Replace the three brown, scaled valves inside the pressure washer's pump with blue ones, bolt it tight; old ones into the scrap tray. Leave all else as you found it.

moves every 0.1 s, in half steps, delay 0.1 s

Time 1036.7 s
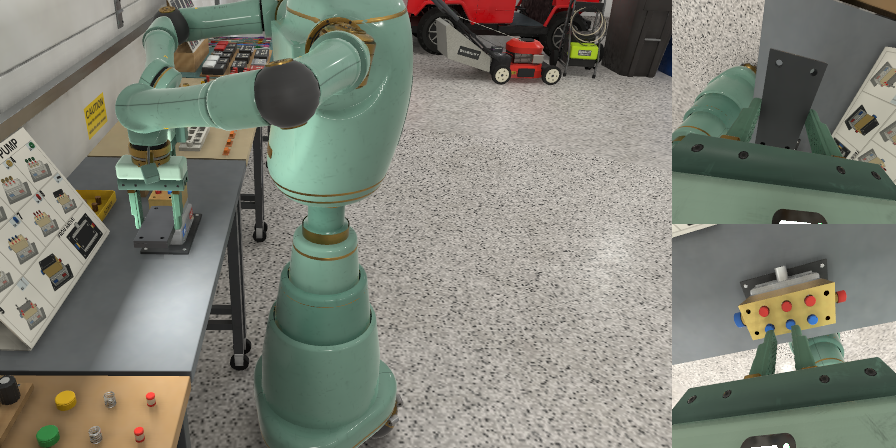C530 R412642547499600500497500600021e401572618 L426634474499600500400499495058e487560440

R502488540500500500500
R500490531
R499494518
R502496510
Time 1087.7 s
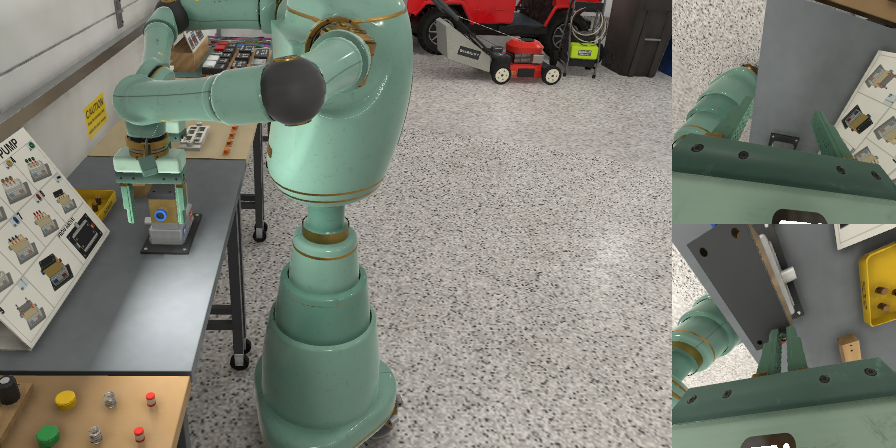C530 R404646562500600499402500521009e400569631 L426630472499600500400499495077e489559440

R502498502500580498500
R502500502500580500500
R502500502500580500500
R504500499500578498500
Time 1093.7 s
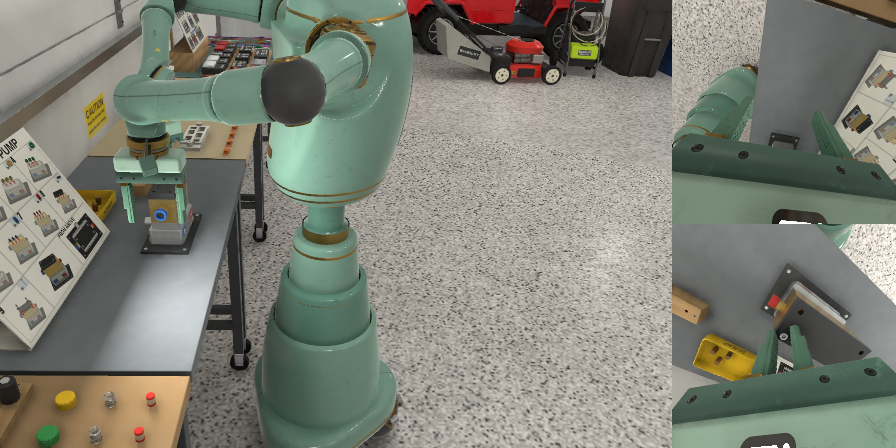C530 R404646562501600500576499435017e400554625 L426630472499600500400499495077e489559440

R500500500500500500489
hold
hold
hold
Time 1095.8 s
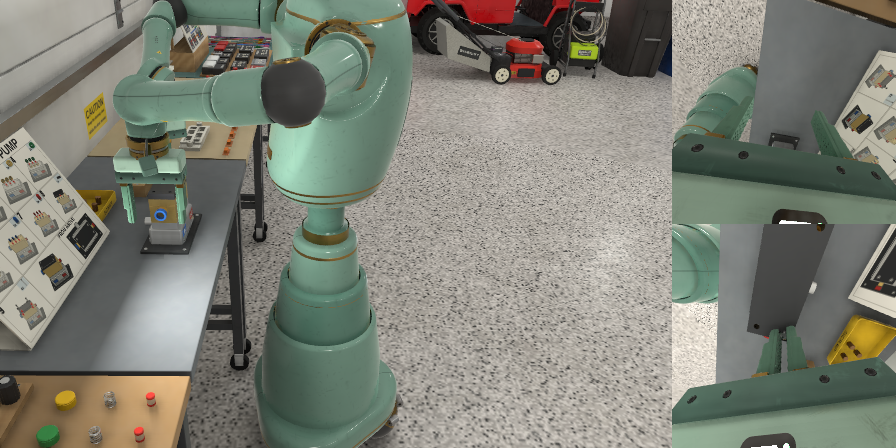C530 R404646562500600499411500454009e399564629 L426630472499600500400499495077e489559439

R502498500500580500500
R502500500500580500500
R502500500498580500500
R502500500498580500500
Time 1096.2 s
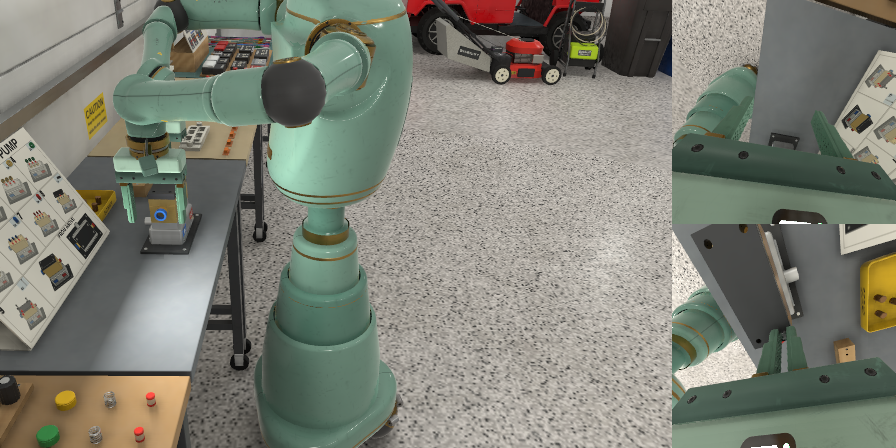C530 R404646562500600499401500514009e399568630 L426630472499600500400499495077e489559439

R502500500500578498500
R502500500500578498500
R502500500500580498500
R502500500500580500500
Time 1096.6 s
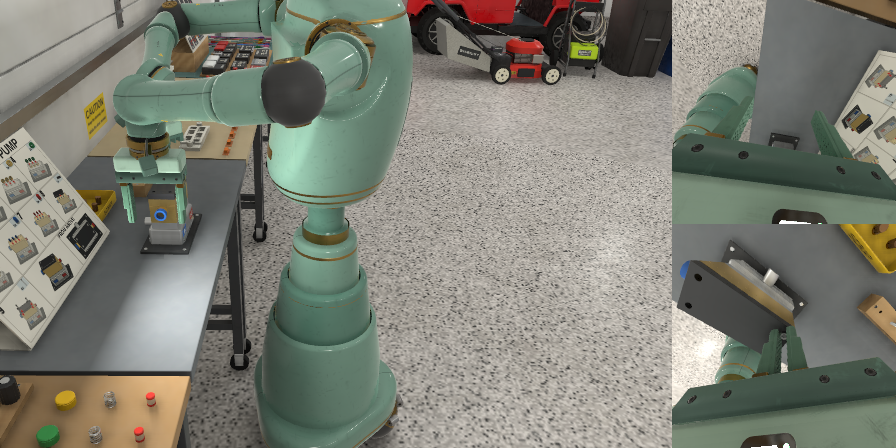C530 R404646562499600499426500568009e400572632 L426630472499600500400499495077e489559439

R502500500500580500500
R502500502500580498500
R502500502500578498500
R502500502500578500500
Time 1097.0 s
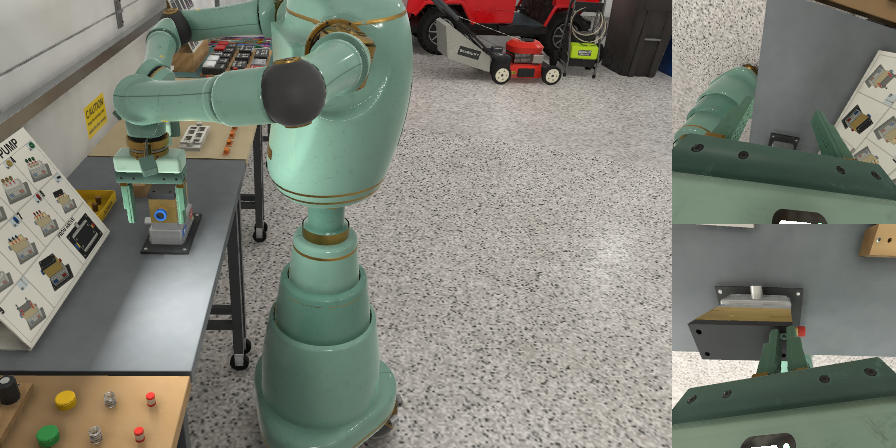C530 R404646562499600499479501598009e400576633 L426630472499600500400499495077e489559439

R502500500500580500500
R502500500500580498500
R502500500500580498500
R502498500500580500500
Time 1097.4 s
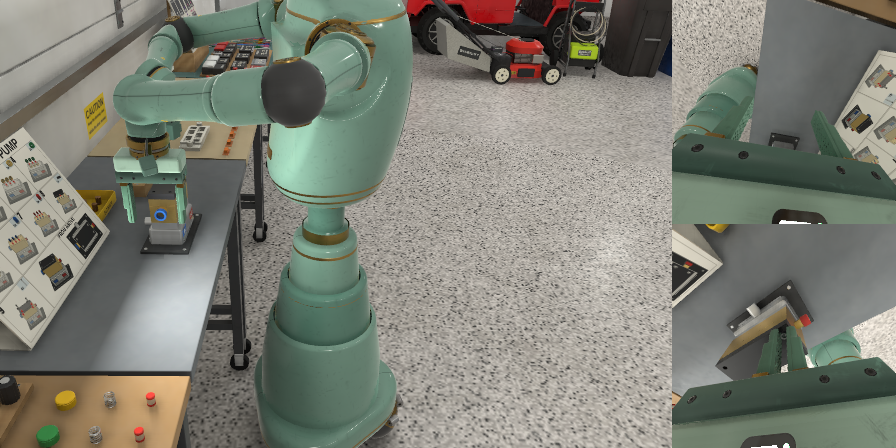C530 R404646562499600500539500592009e401581634 L426630472499600500400499495077e489559439

R502498500500578500500
R502498500500578498500
R502498500500580498500e513532502
R502498500500580500500e513532502
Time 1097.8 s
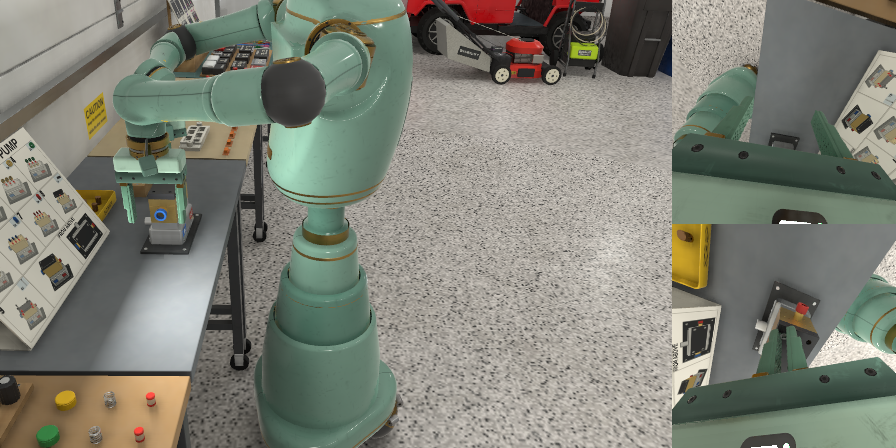C530 R404646562500600500584500554009e402586634 L426630472499600500400499495077e489559439

R502498500498568500500e509522502
R502498500498552500500
R502498500500532498500
hold
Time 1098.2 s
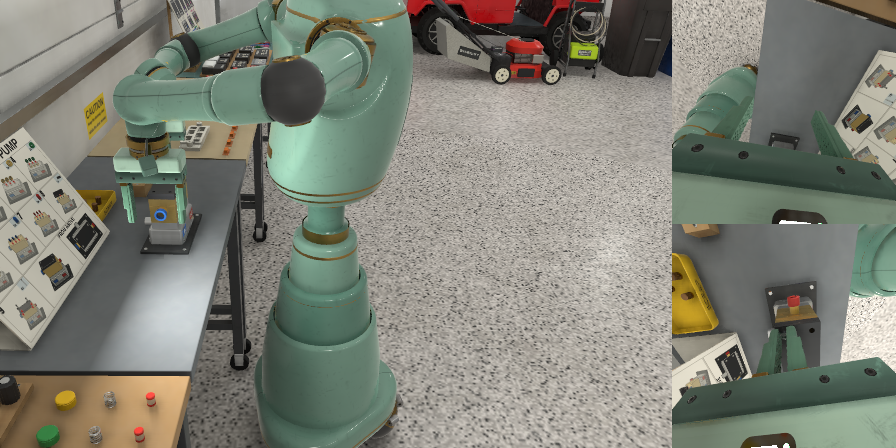C530 R404646562500600500600500510009e404591635 L426630472499600500400499495077e489559440

R502498500500502500500
hold
R502498500500500500509
hold
hold
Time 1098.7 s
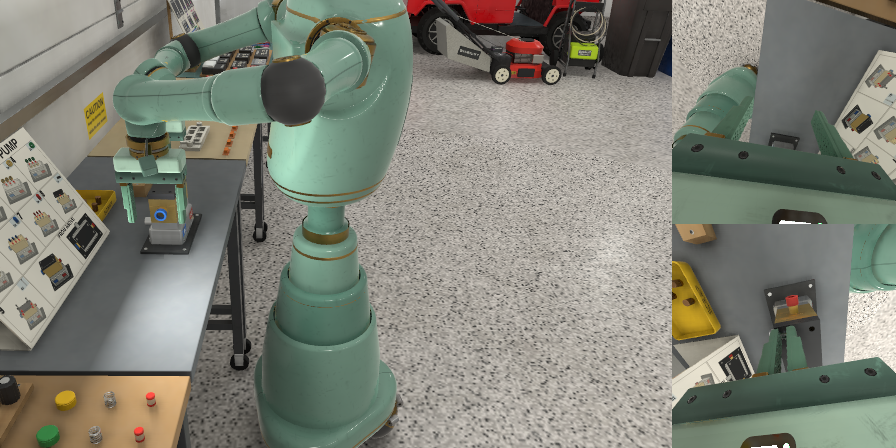C530 R404646562500600500600500507016e405592635 L426630472499600500400499495077e489559440

R500500500500486500500
R500500500500464500500
R500498500500438500500
R500500502500414500500
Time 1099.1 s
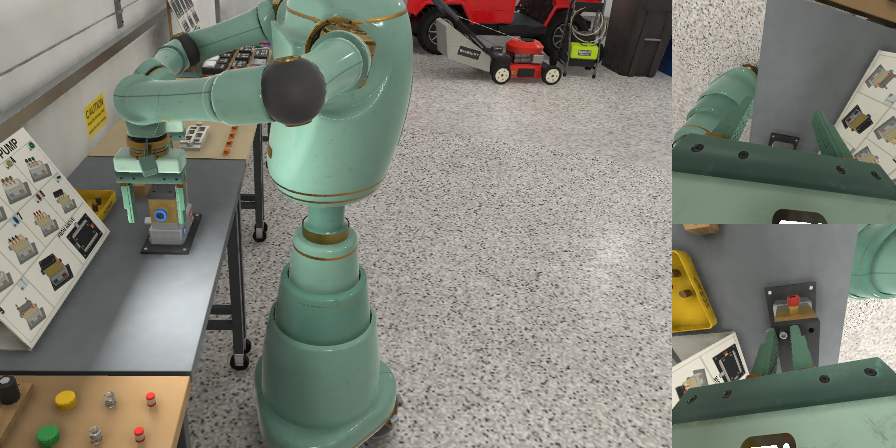C530 R404646562500600500598500520018e404591635 L426630472499600500400499495077e489559440

R500500502498402500500
R500498500498398500500
R500498500500398502500
R502498500500398502500
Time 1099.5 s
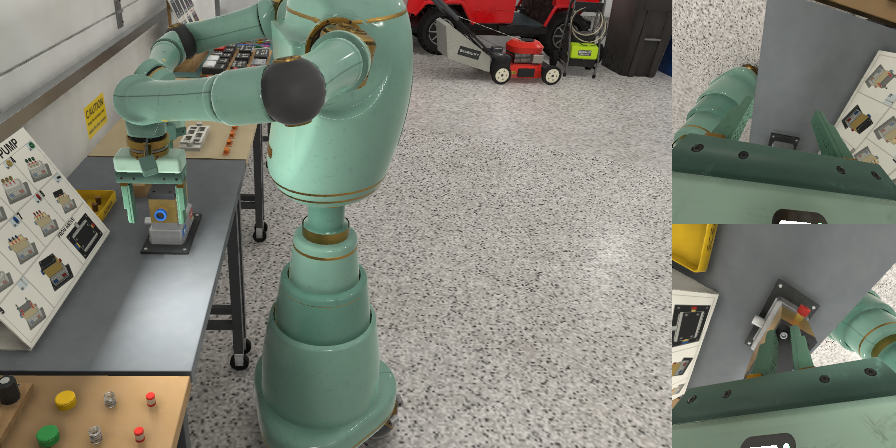C530 R404646562500600500562501579018e402585635 L426630472499600500400499495077e489559440

R502498500500398500500
R502498500500398500500
R502498502500398500500
R502498502498396500500
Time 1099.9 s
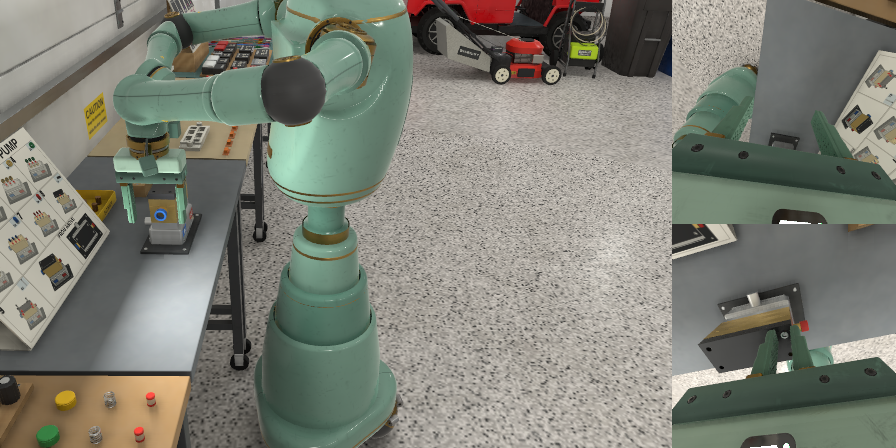C530 R404646562499600500488500599018e401578633 L426630472499600500400499495077e489559440

R500500502498396500500
R498500502500398502500
R500500500500398502500
R502498500500398500500
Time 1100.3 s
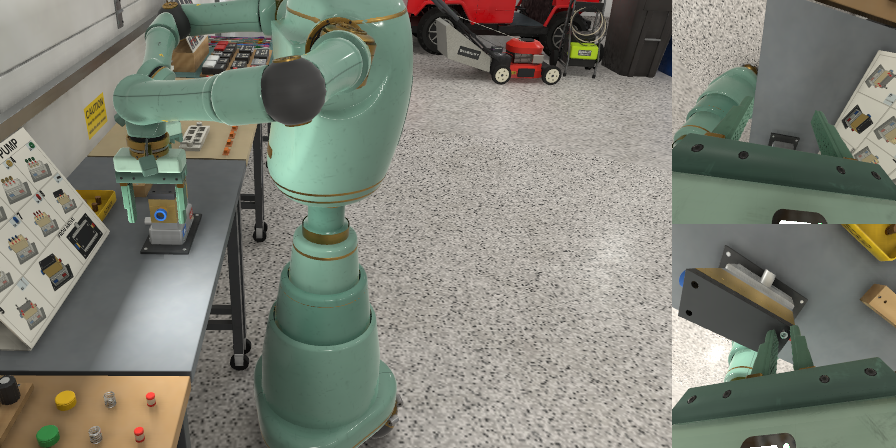C530 R404646562499600499421500562018e400572632 L426630472499600500400499495077e489559440

R500498500500398500500
R500498500500398500500
R500500500500398500500
R500500500500398500500
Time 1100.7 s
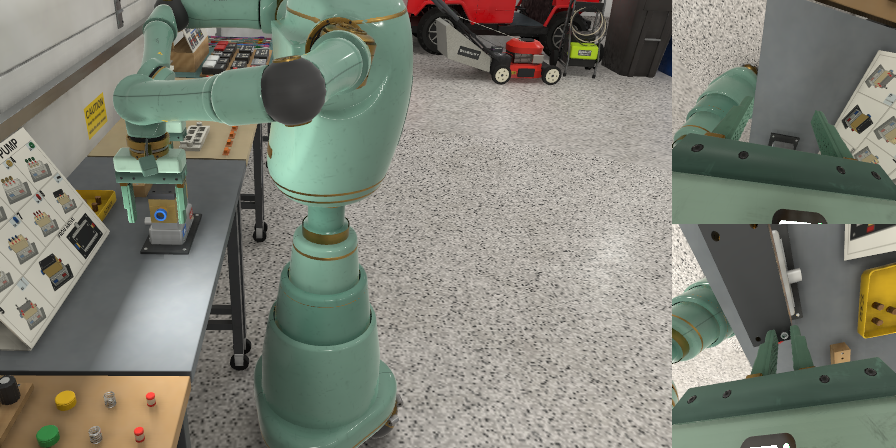C530 R404646562500600499401500488018e400566630 L426630472499600500400499495077e489559440

R500498500500398500500
R500498500498396500500
R500500500500396500500
R502500502500398502500
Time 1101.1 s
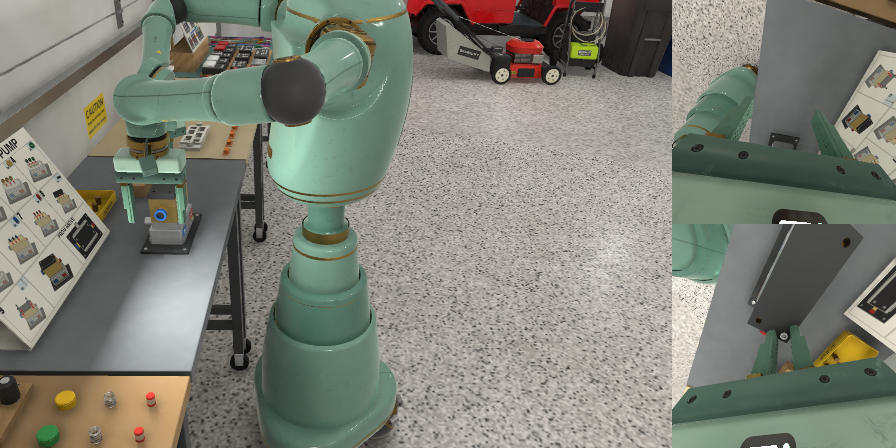C530 R404646562501600498438499421018e400561628 L426630472499600500400499495077e489559440

R502498502500398502500
R500498502500398500500
R500498500500398500500
R500500500500398500500
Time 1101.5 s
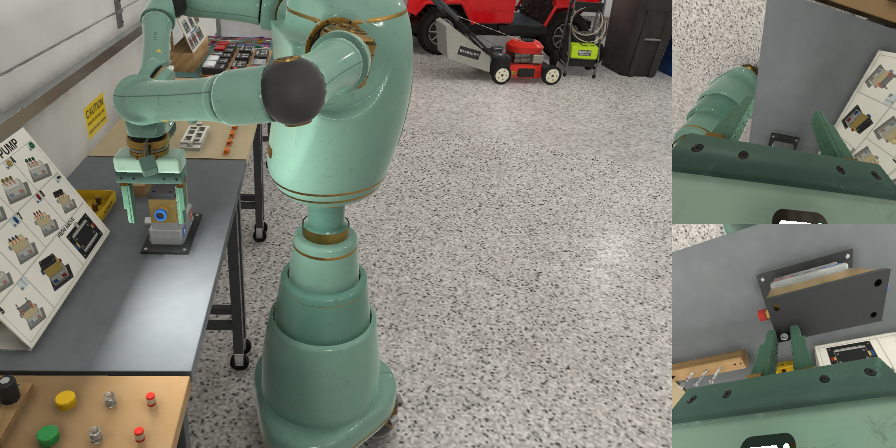C530 R404646562501600499512499401018e400557626 L426630472499600500400499495077e489559440

R502500500500410500500
R500498500500432500500
R500498500500458500500
hold
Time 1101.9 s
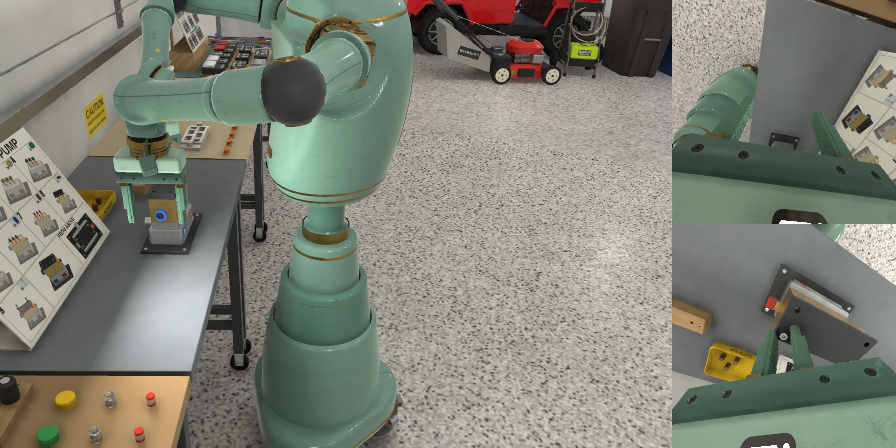C530 R404646562501600500571499429018e400555625 L426630472499600500400499495077e489559440

hold
R502500500500500502489
hold
hold
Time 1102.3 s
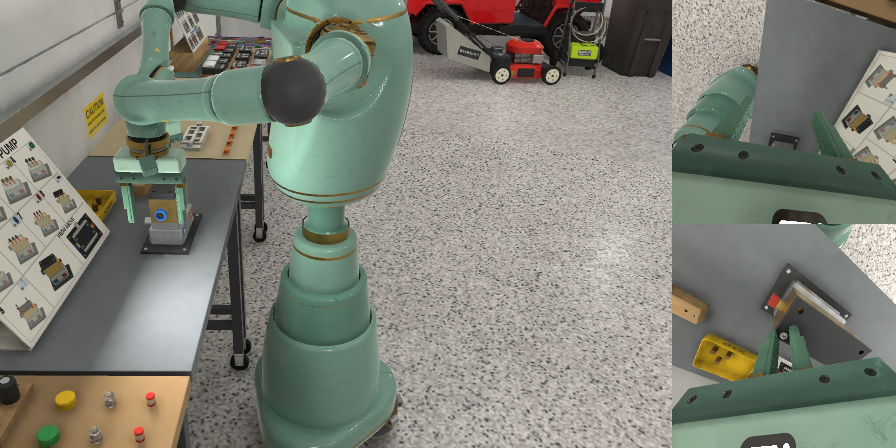C530 R404646562500600500576500435009e401554624 L426630472499600500400499495077e489559440

hold
hold
R502500500500512498500
R502500500500528498500
R502500500500548500500
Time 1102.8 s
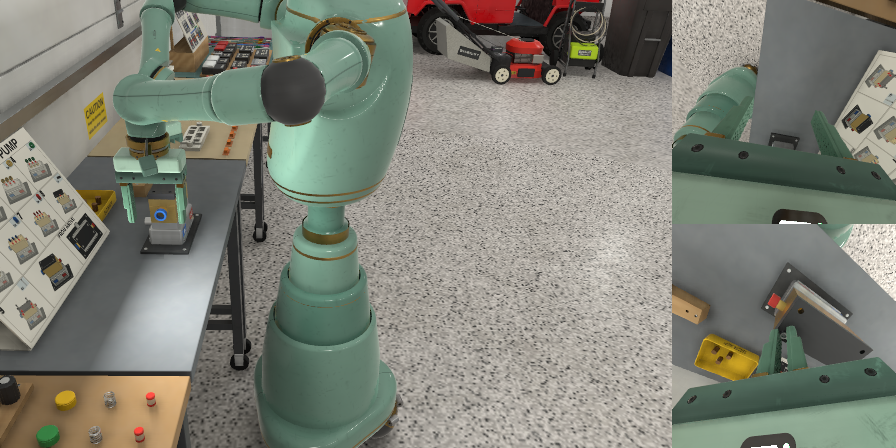C530 R404646562501600500573500432009e400554624 L426630472499600500400499495077e489559440

R502500500500566500500
R502500500500576498500
R502500500500580498500
R502500500498582500500
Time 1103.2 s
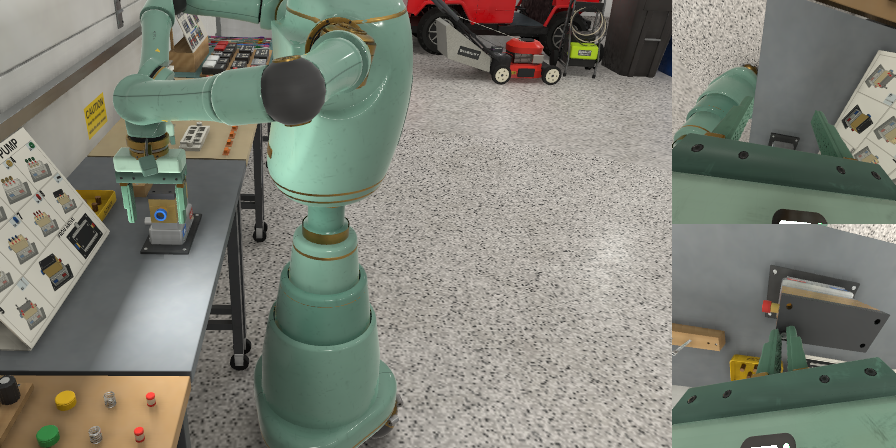C530 R404646562501600500536500407009e400556625 L426630472499600500400499495077e489559440

R502498500498582500500
R502500500500580498500
R502500500500578498500
R502500500500580500500e498522511
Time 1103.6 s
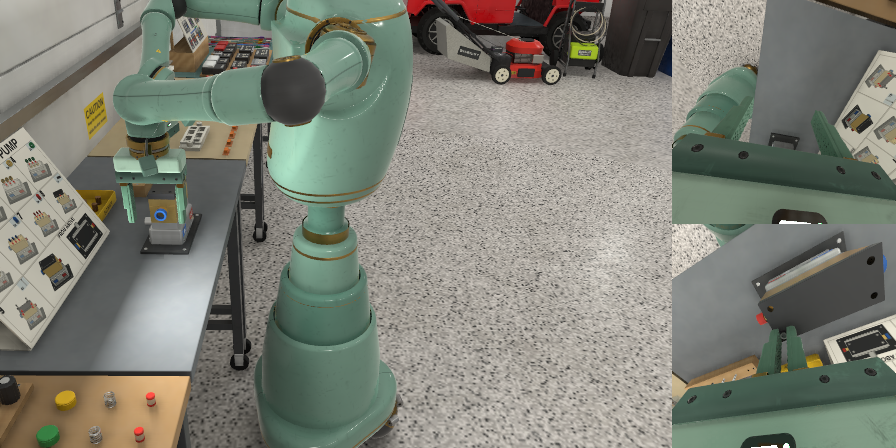C530 R404646562501600499475499403009e400559627 L426630472499600500400499495077e489559440

R502500500500580500500
R502500500498580498500
R502500500498580498500
R502500500500578500500
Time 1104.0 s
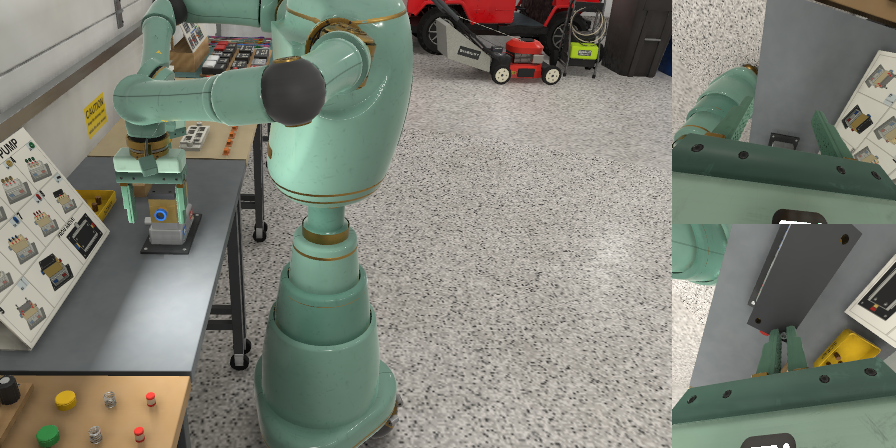C530 R404646562500600499424499435009e400563629 L426630472499600500400499495077e489559440

R502500500500578500500
R502500500500580498500
R502500502500580498500
R502500502500566500500
